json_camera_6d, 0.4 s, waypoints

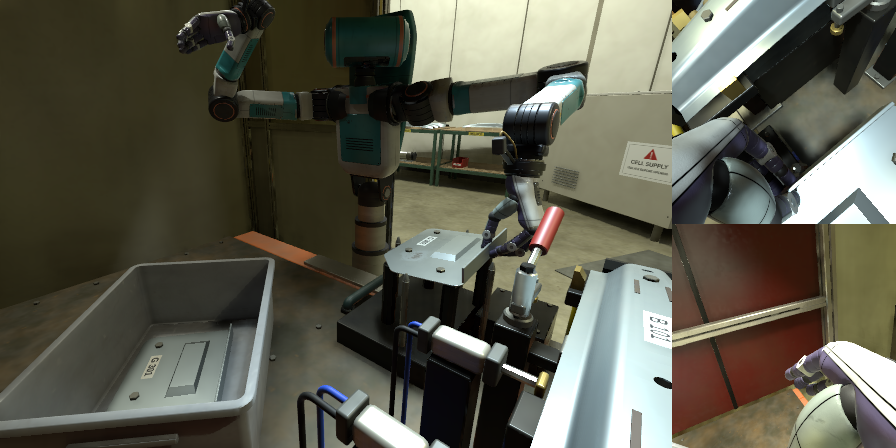R -314 -436 812, 2 87 -49, -99 -6 -14, 93, tips 15 -10 122, 21 103 119, 4 105 123, -13 105 119, -28 102 98. L 284 40 624, -49 68 54, -55 -73 41, 4, tips 16 -44 121, 21 -63 122, 4 -63 122, -12 -61 119, -27 -64 108. Camera 468, -1 -94 -33
{"right": {"position": [-0.314, -0.436, 0.812], "rotation": [0.152, -0.490, -0.859, -0.988, -0.058, -0.143], "gripper": 0.093, "thumb": [0.015, -0.010, 0.122], "index": [0.021, 0.103, 0.119], "middle": [0.004, 0.105, 0.123], "ring": [-0.013, 0.105, 0.119], "little": [-0.028, 0.102, 0.098]}, "left": {"position": [0.284, 0.040, 0.624], "rotation": [-0.673, 0.092, -0.734, -0.550, -0.726, 0.413], "gripper": 0.004, "thumb": [0.016, -0.044, 0.121], "index": [0.021, -0.063, 0.122], "middle": [0.004, -0.063, 0.122], "ring": [-0.012, -0.061, 0.119], "little": [-0.027, -0.064, 0.108]}}

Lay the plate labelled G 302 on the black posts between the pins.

{"right": {"position": [-0.313, -0.436, 0.812], "rotation": [0.163, -0.492, -0.855, -0.986, -0.055, -0.157], "gripper": 0.093, "thumb": [0.015, -0.010, 0.122], "index": [0.021, 0.103, 0.119], "middle": [0.004, 0.105, 0.123], "ring": [-0.013, 0.105, 0.119], "little": [-0.028, 0.101, 0.098]}, "left": {"position": [0.284, 0.052, 0.628], "rotation": [-0.670, 0.090, -0.737, -0.544, -0.736, 0.404], "gripper": 0.000, "thumb": [0.018, -0.073, 0.103], "index": [0.021, -0.048, 0.117], "middle": [0.004, -0.056, 0.119], "ring": [-0.012, -0.057, 0.117], "little": [-0.027, -0.065, 0.108]}}
